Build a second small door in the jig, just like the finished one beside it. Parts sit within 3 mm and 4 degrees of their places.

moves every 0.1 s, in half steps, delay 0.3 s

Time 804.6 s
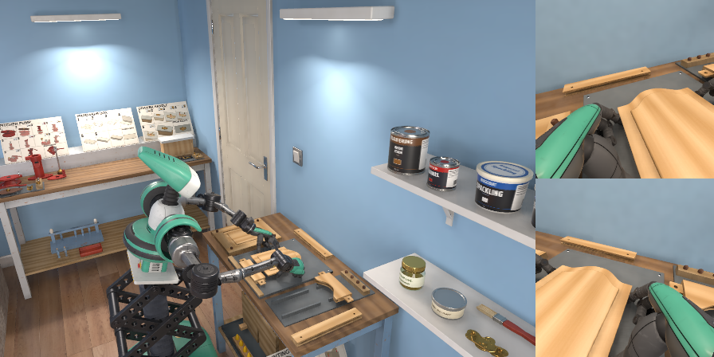C522 R517768629477587544588499547063t518492623i516597626m506543575r490540566l479539560e441715544 L496768670524587456412500452064t517508623i516403626m506456574r490460566l478461559e417739751

Rt498499499i499499500 L499500502i500501500
R501500498 L499500504i499501500
R501500498t499503500
R501500496t501503501i498498500 L497500501t502500500i499502501
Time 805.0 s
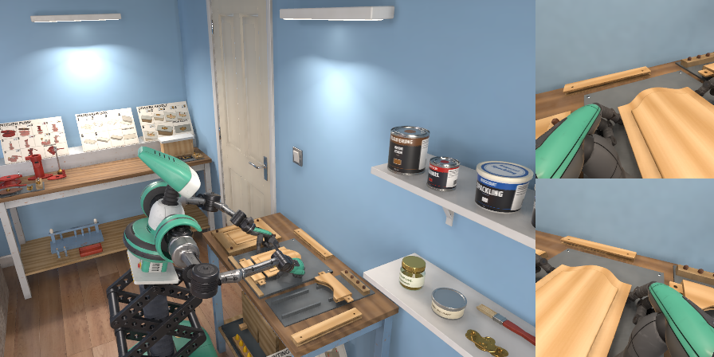C522 R517768629477587544588499547065t517490623i518597626m506543575r490540566l479539560e441715544 L495768670524587456412500453064t517508623i517403626m506456574r490460566l478461559e417739752

Rt500503501 L497500501
R501500496 L499500504
Ri498497501 L499500504i499501500
R503502499 Lt502500500
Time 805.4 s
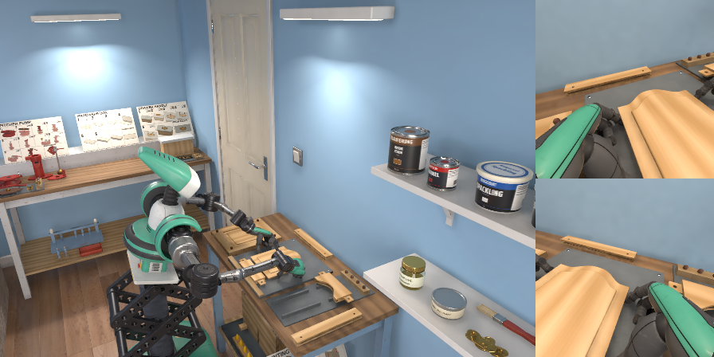C522 R517768628477587544588500548063t516492623i517597626m506543575r490540566l479539560e441715544 L495768671524587456412500453064t518508623i516403626m506456574r490460566l478461559e416739752

Ri498497501 Li498499499
R501502498 Li498498499
Ri498499500
hold
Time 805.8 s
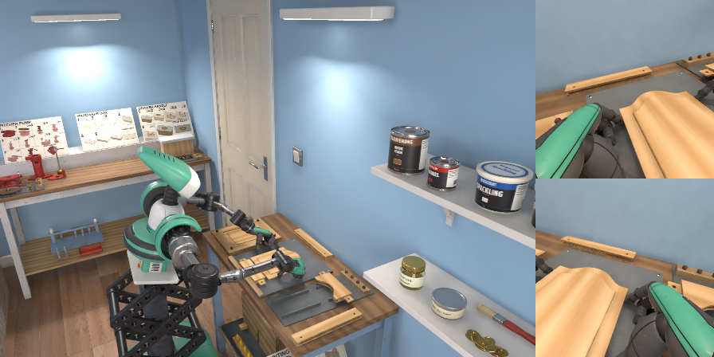C522 R518768628477587544588499548061t516493623i516595626m506543575r490540566l479539560e441715544 L495768671524587456412500453063t519508623i516404626m506456574r490460566l478461559e416739753

Rt501500500i498500499
Ri498501499
Rt502499500i499502499
hold
Ri499501500
Rt502500500
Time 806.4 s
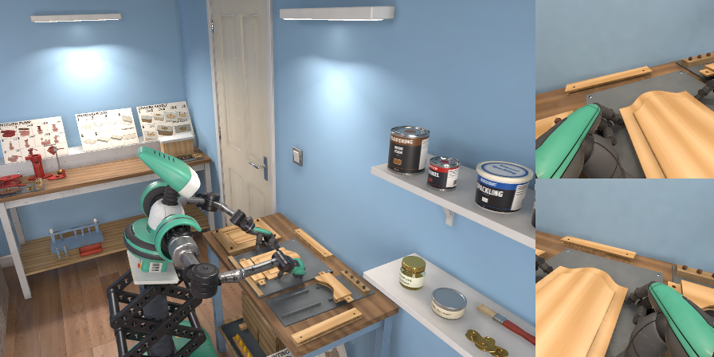C522 R517768628477587544588499548061t516493623i515596626m506543575r490540566l479539560e441715544 L495768671524587456412500453064t519508623i515403626m506456574r490460566l478461559e416739753

Li500499500
Li500499500
Li500501500
Li500501500
Ri499501499
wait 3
Ri499500500
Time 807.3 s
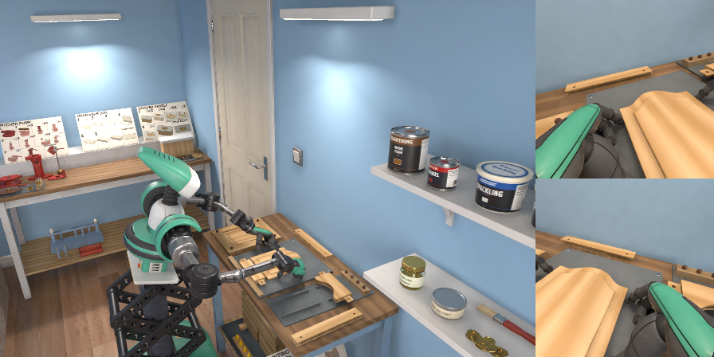C522 R517768628477587544588499548062t517493623i515597626m506543575r490540566l479539560e441715544 L495768671524587456412500453064t519508623i515402626m506456574r490460566l478461559e416739753

Ri499499500 Li500502501
Ri499499501
Ri499498501
Li500501500
hold
Li500500499
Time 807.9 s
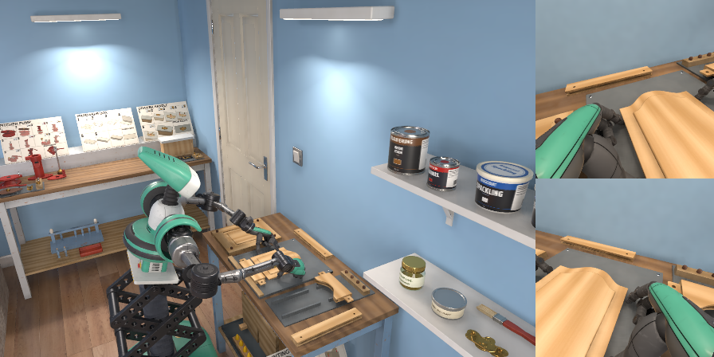C522 R517768628477587544588499548062t517493623i515597626m506543575r490540566l479539560e441715544 L495768671524587456412500453064t519508623i515403626m506456574r490460566l478461559e416739753

Ri499500500 Li500499500
hold
hold
Ri499501499 L499500502
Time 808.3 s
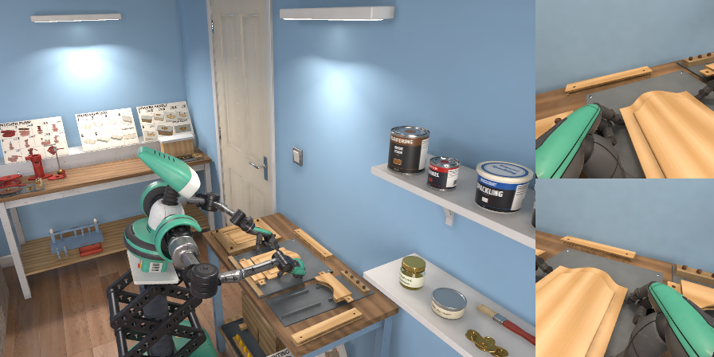C522 R518768628477587544588499548062t517493623i515596626m506543575r490540566l479539560e441715544 L495768671524587456412500453064t519508623i515403626m506456574r490460566l478461559e416739753

R501500498i499502499 L499498504
L499498504i500499499
R503498499i499502499 L498498506i500497499
R503496499 L497498503t501500500i500494498
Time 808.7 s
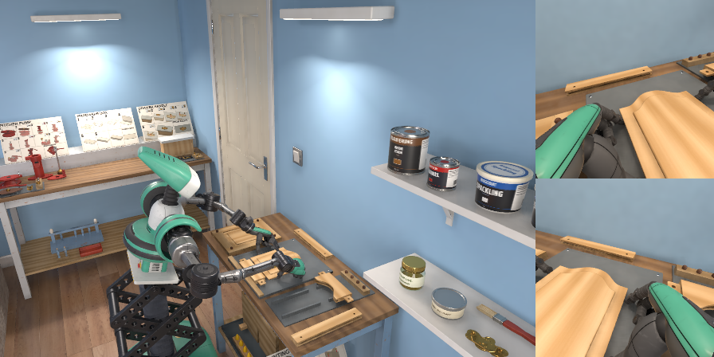C522 R518768628477587544588499548062t517493623i515596626m506543575r490540566l479539560e441715544 L495768671524587456412500453064t519508623i515402626m506456574r490460566l478461559e416739753

Rt499498501i500501500 L497498503t497502500i500494498
Rt497497500i500505499 L499496502t496503500i500496499
R498498499t497496500i501506499 Lt496503500
hold
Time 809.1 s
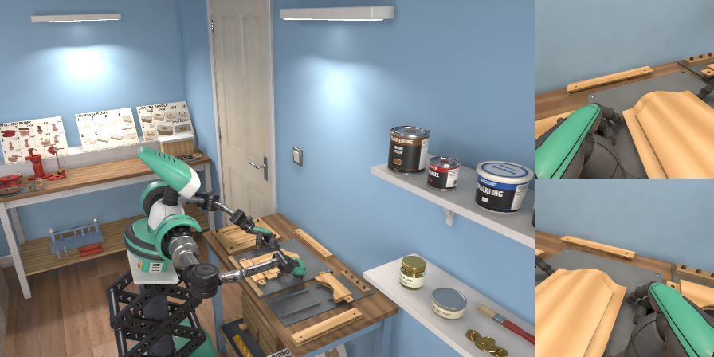C522 R518768627476587544588500548063t518493623i514599625m506543575r490540566l479539560e441715544 L494768672524587456412500453066t520508623i515399625m506456574r490460566l478461559e415739754

hold
hold
hold
hold
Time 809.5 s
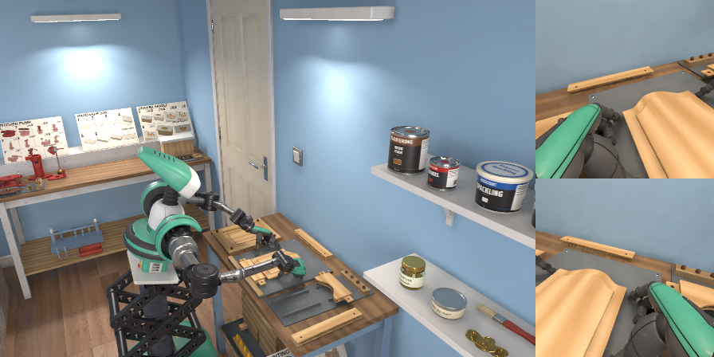C522 R518767627476587544588500548071t515488623i515605624m506543575r490540566l479539560e441715544 L494767672524587456412500453072t516512623i515395624m506456574r490460566l478461559e415739754

hold
R499500504 L501498498
R498500506 L502498494
R496500507 L502500492
R496500507 L502500492
R496500507 L502500492
R496500505t501500500 L504500493
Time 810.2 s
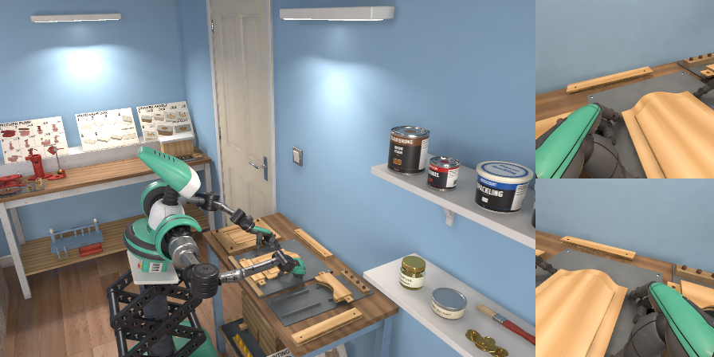C522 R518767628476587544588500548071t515488623i515605624m506543575r490540566l479539560e441715544 L494767672523587456412500453072t515512623i515395624m506456574r490460566l478461559e416739753

L501500496
hold
Rt503501500 Lt502500500
Ri501501500 Li502500500
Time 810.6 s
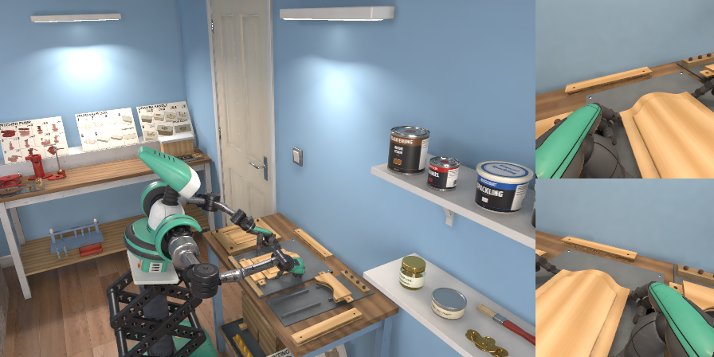C522 R517767629477587544588500548072t513487623i514605624m506543575r490540566l479539560e441715544 L495767671524587456412500452072t514512623i514394623m506456574r490460566l478461559e417739752

Rt504501501
Lt503500500
R497500501t505501501i502500500 L499500496i502501501
R494500500 L497500495t503500500
R492500499t505501500 L494498494i503502501
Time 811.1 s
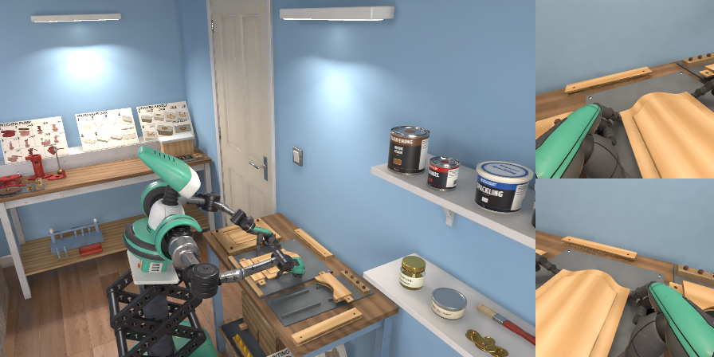C522 R517767629477587544588500548072t513487622i514606624m506543575r490540566l479539560e441715544 L495767671524587456412500452072t514512623i514394623m506456574r490460566l478461559e417739752

R492502499 L494498494t504500500
R492502499 L494500494
R492500499t506501500i502503499 L494500494t504499500
R492500499 L494498494t504497501
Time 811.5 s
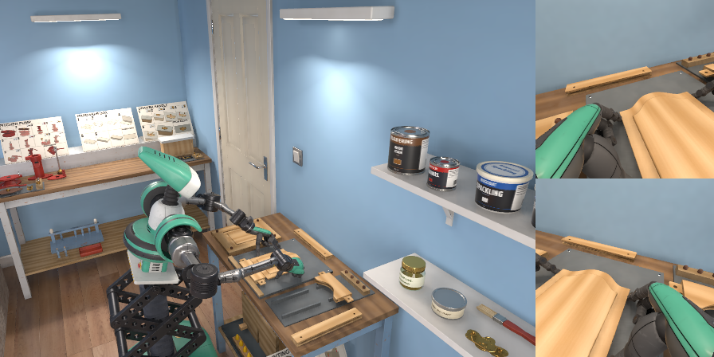C522 R516767628477587544588500547071t514487623i515604624m506543575r490540566l479539560e440715544 L494767671524587456412500452072t514512622i515394623m506456574r490460566l478461559e417739752

R492500499t507502500 L494498494t506497501
R494500500t505502501i501503499 L496498494t505497501
R494500500t505503501 L496500494i502502501
R492500499t503504501i501503499 L494500494t506498501
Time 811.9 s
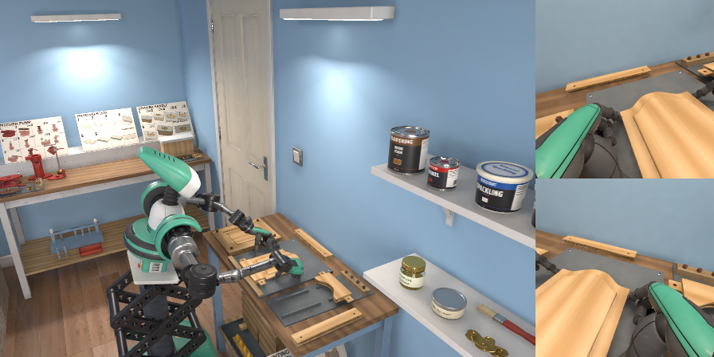C522 R515767627477587544588499548071t515487622i515604624m506543575r490540566l479539560e439715543 L493767670523587456412500452071t514511623i515394623m506456574r490460566l478461559e416740752

R492500499 L494500494t506498500i502503501
R492500498 L494498494i501504501
R492500499 L496498494t505499500i501505501
L497500495t505499500
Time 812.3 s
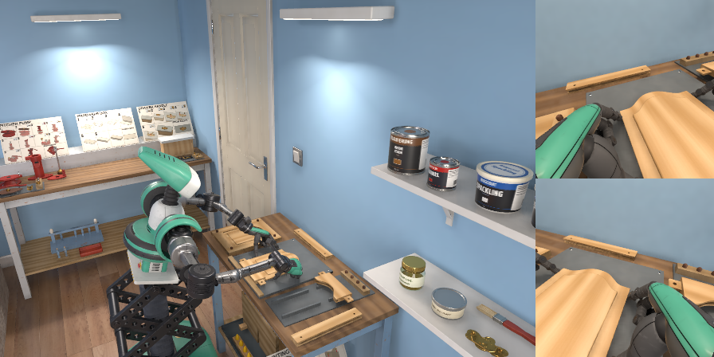C522 R514768627477587544588499548070t515489623i515606623m506543575r490540566l479539560e438714543 L492767670523587456412500452070t516510623i516393623m506456574r490460566l478461559e416740752

Rt504501500 Li501505501
Ri501500500 Lt505498501i500505502
Lt506498501i501507502
Rt505501500 Lt504498501i501507502
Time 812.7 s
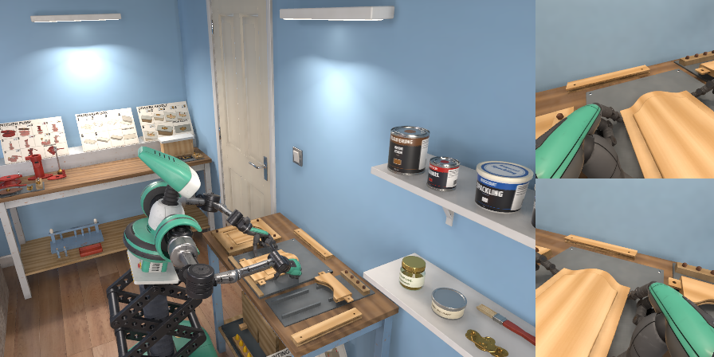C522 R513767626477587544588500548069t514491623i515607623m506543575r490540566l479539560e437714542 L491767669524587456412500453067t516509623i516397624m506456574r490460566l478461559e416740752

Ri501500500 Lt503498500
R497500501 Lt502499500i500505501
L499500496
R495500503 L497500497t503499500i501504501
R493500502 L495500496t502499500
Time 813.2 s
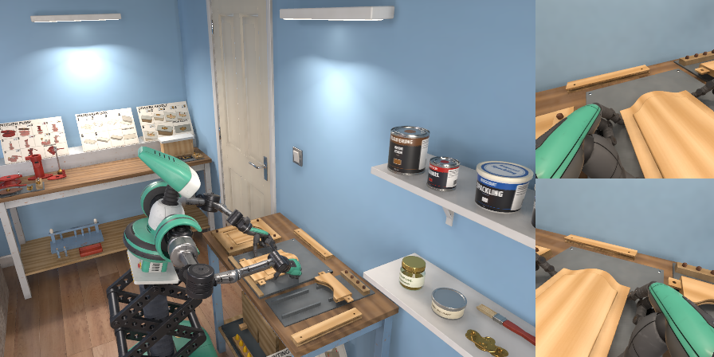C522 R514767626477587544588500548068t514491623i515606624m506543575r490540566l479539560e437714542 L491767669523587456412500453065t517509623i516402625m506456574r490460566l478461559e416740752

R493500502 L495500496
R494500500 L495500496t503499500
Ri500502499
R495500503 L497500497
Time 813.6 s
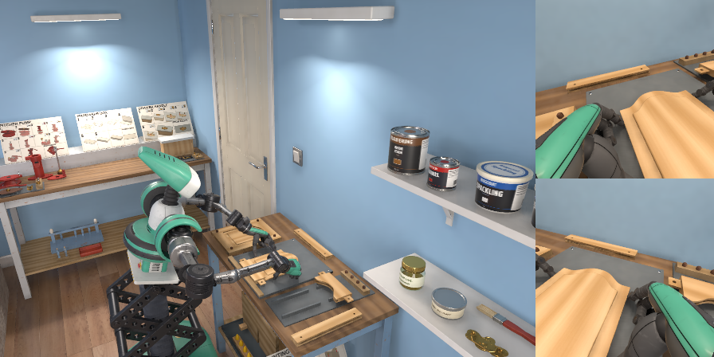C522 R513767626477587544588500548067t515492623i516605624m506543575r490540566l479539560e437714542 L491767669523587456412500453063t516508623i515404626m506456574r490460566l478461559e416740752

R495500503
Ri501503499
Lt503500500
Ri501504499
Li502501500
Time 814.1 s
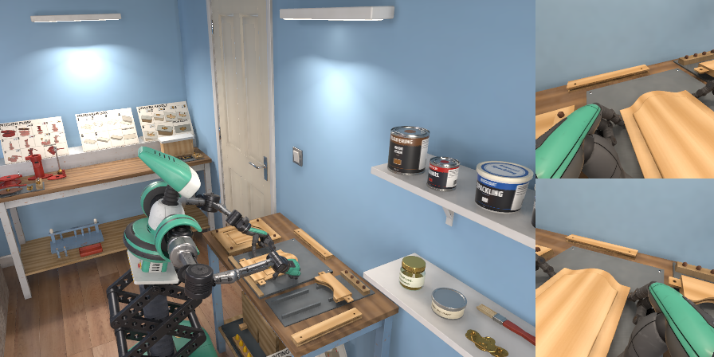C522 R512767626477587544588499548067t515492623i515604624m506543575r490540566l479539560e436714542 L490767669523587456412500453062t516507623i515405626m506456574r490460566l478461559e416740752

hold
R497500501
R502498494 L494498504i501502501
R506494489 L490494511i501501501
R507480485i501499500 L487482521t500501501i500500501
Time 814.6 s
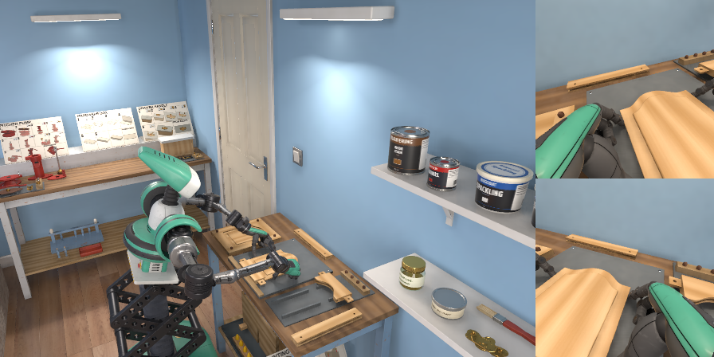C522 R512767626477587544588500548068t515492623i515607623m506543575r490540566l479539560e436714542 L490767669523587456412500453062t516508623i516405626m506456574r490460566l478461559e416740752

R509464486t499498501i500498501 L485468527502500501500t498503501i499492498
R510458495494500498500t497497501 L483458532504500501500t497503500i499490497
R510458507489500494500 L485458535507500504500t498503499
R511464518486500491500t498498499 L485460541512498508500i499493498
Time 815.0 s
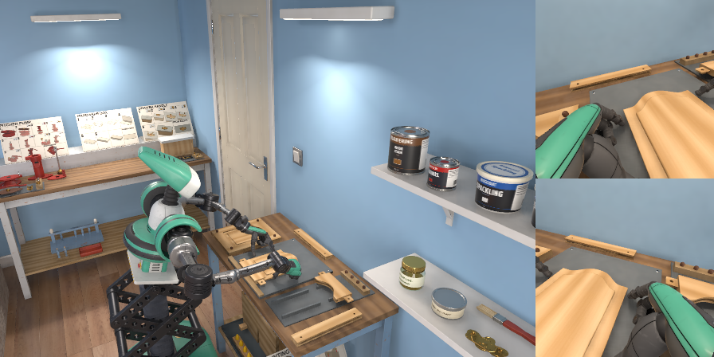C522 R513766624476587544588500548068t519492623i516607623m506543575r490540566l479539560e436714542 L488765671524587456412500453062t518508623i517405627m506456574r490460566l478461559e414740755

R511468525484500491500 L484464543517498512500e501460515
R512470529482500490500t499499500 L486466544519498512500
R514468530480500489500 L488466544520498511500
R514468530480500489500 L487468546520498511500
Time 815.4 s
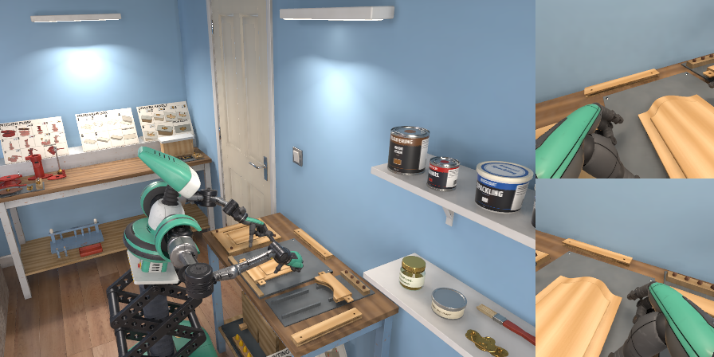C522 R516757625480590538588500547071t516488623i516606624m506543575r490540566l479539560e438713542 L485757679521589461412500452069t516512623i516398625m506456574r490460566l478461559e412735759

R512470529480500489500 L487468546519498512500
R510470528483500488500 L488468544519498512500
R510472526483500488500 L487468542517500512500
R510476522484500491500 L486470537516500509500e496466507
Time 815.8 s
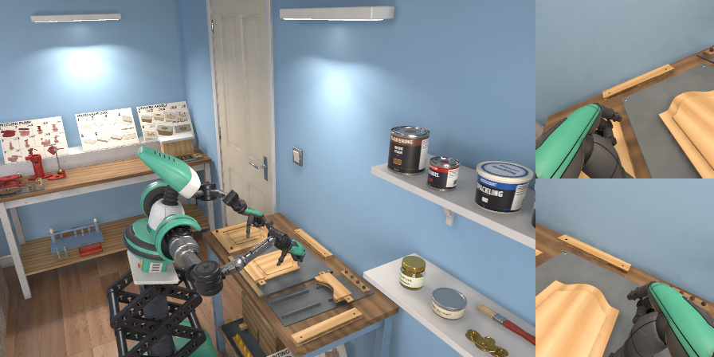C522 R519751630486596525588501548072t515488623i516606624m506543575r490540566l479539560e445714546 L482750689515596474413500451072t515512623i515394624m506456574r490460566l478461559e412727762

R508480520487500494500 L490476532515498507500
R506486514491500495500 L493482523511498506500
R503490509493500496500 L496490513505500504500
L498494506503500503500
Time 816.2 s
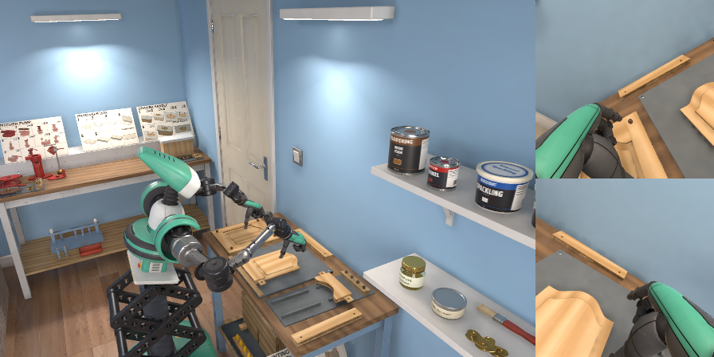C522 R522745635493599512588500547072t515488623i516606624m506543575r490540566l479539560e452713551 L479744699507599487413500450072t515512623i515394624m506456574r490460566l478461559e412721764

hold
hold
hold
B500497500
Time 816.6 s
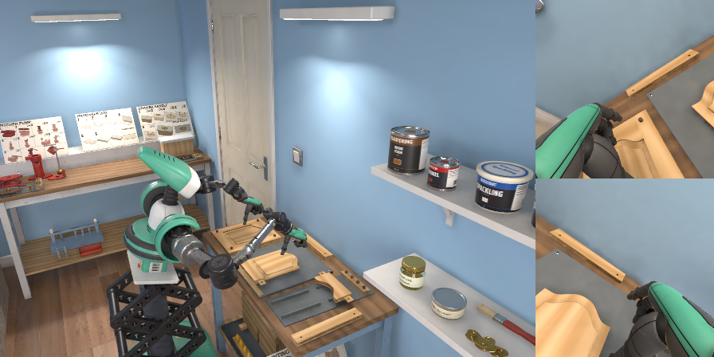C522 R523743637496600507588500547072t515488623i516606624m506543575r490540566l479539560e455713554 L478741703505600492414500449072t515512623i515394624m506456574r490460566l478461559e411718764

B499490499
B499480498
B498469497
B498459497
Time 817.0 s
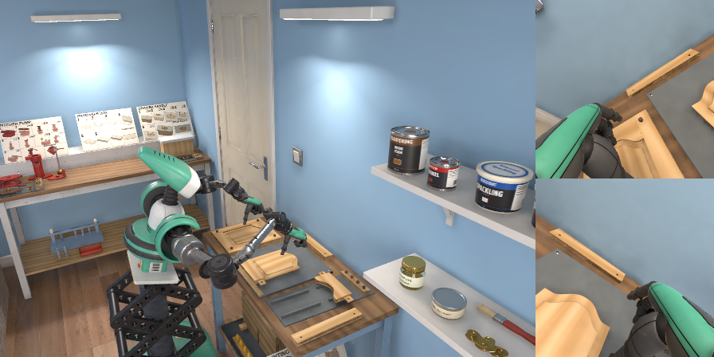C522 R523743637496600507588500547072t515488623i516606624m506543575r490540566l479539560e455713554 L479741702504600492414500449072t515512623i515394624m506456574r490460566l478461559e412718763

B497452496
L501498498 B497447495
B497445495
B497444495
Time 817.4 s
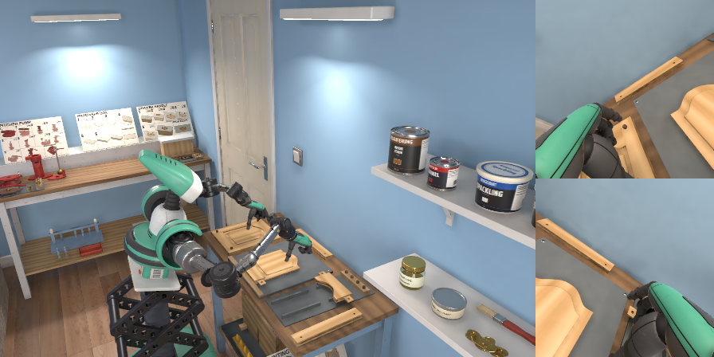C522 R528743622496600507588500547072t515488623i516606624m506543575r490540566l479539560e459713541 L484741688504600492413500450072t515512623i515394624m506456574r490460566l478461559e417718751

L500500500 B497446495
B497450496
B497457496
B498466497
